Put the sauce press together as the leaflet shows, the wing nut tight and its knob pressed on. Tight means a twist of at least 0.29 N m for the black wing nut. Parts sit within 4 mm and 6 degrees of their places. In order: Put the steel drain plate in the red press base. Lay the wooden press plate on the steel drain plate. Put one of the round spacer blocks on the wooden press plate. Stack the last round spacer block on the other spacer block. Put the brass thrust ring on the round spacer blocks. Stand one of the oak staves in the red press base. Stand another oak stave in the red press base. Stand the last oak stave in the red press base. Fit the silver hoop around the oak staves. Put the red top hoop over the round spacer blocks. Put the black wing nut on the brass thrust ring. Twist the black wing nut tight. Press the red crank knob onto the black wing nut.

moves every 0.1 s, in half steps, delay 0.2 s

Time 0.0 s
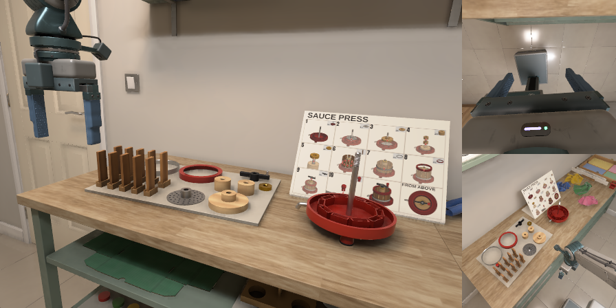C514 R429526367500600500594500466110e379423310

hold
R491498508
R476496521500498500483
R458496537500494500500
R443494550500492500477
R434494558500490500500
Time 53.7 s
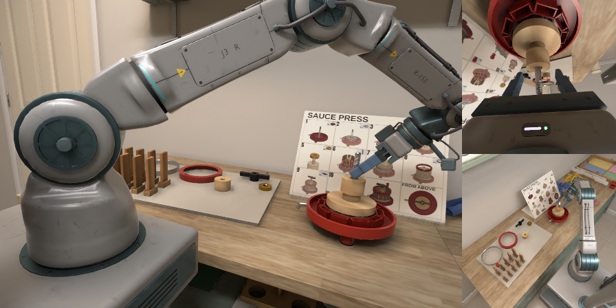C514 R576548410447574541439499421067e528473366

R425480542491468484500
R421492545491468484503
R421502547491468482500
R421506547492468480500e444460528
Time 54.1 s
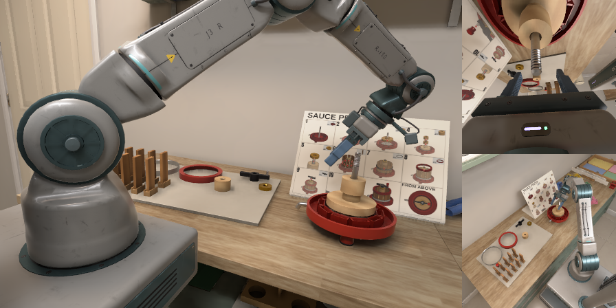C514 R561543418449582525456500410071e518461374

R423512546494468481500e447466526
R427518543496468482504
R428524545496468480500
R429526548498468480505
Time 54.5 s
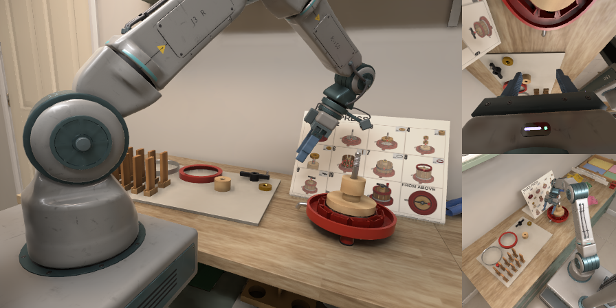C514 R544545429457590509479500402071e506452380

R430526550498468480500
R430528550500468481500
R426530549503468480500
R426532545503468480500
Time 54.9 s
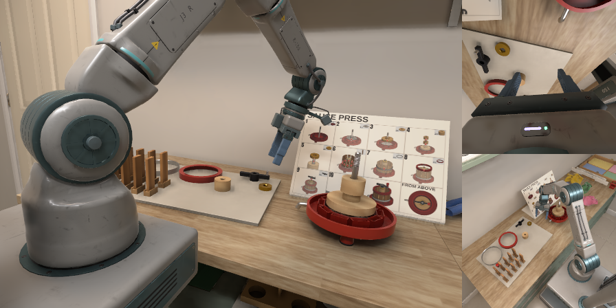C514 R529551439470595499503500400077e495448387

R428532545503468480500
R431536548504468480504
R431540548506468481500
R432542547508468482497
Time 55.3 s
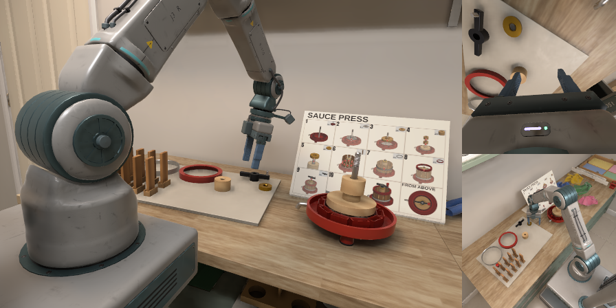C514 R514558449485599495527499404080e485446393

R437542544508472484500
R445542538506476487500
R462532525504486493500
R479522512
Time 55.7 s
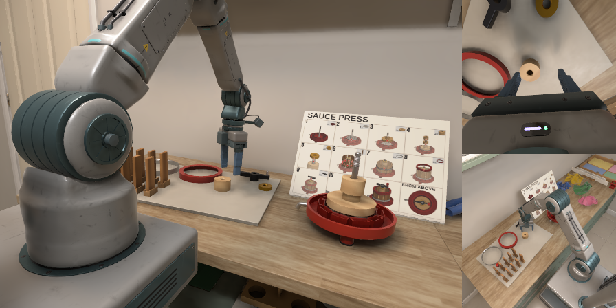C514 R499567459498600498547499412078e476448401

R492510506
R496504505
hold
hold
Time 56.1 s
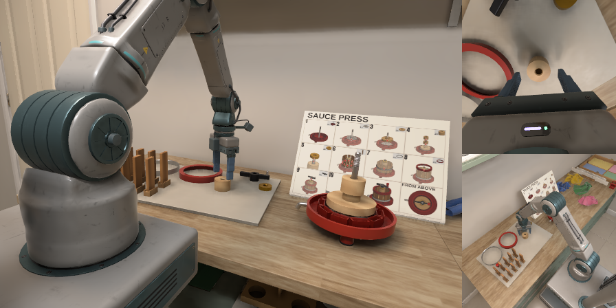C514 R495572462500600500551500414078e473450404

hold
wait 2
R500512500
R500524500
R500530500
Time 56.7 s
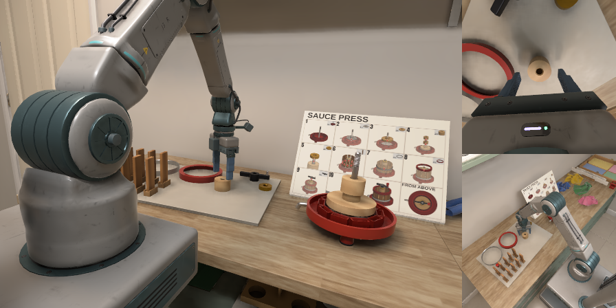C514 R495572462500600500551500414078e473450405

R501528498
R501526498
R501522498
R501514498
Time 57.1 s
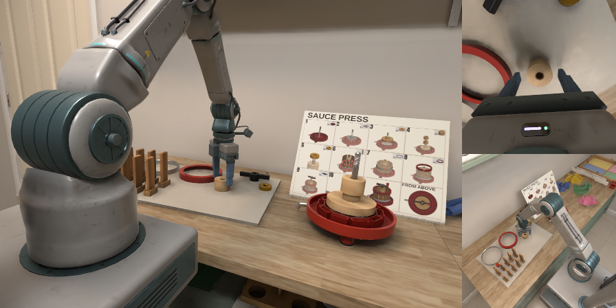C514 R495577462500600500551500414078e474453407

hold
hold
R500498500500500500460
R500498500500500500460
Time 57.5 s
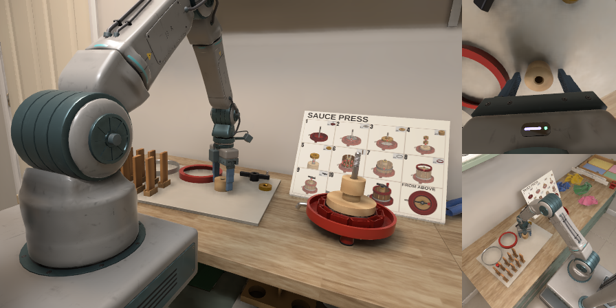C514 R495581462500600500551500414078e474455409

R500500500500500500460
R500500500500500500460
R500500500500500500490
R500500500500500500490
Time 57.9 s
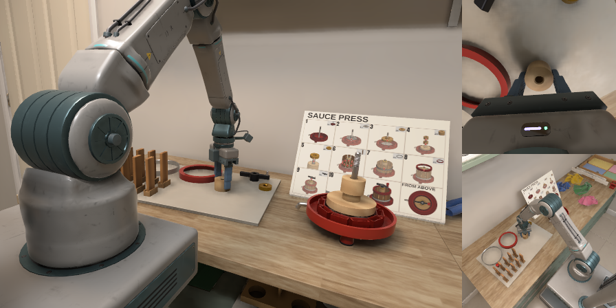C514 R495580462500600500551500414053e474455409

R500500500500500500490
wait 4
R503478499500502500500
R506454496500504500500
R522432486500508500500
R537422477500514500500
R553422467500516500500
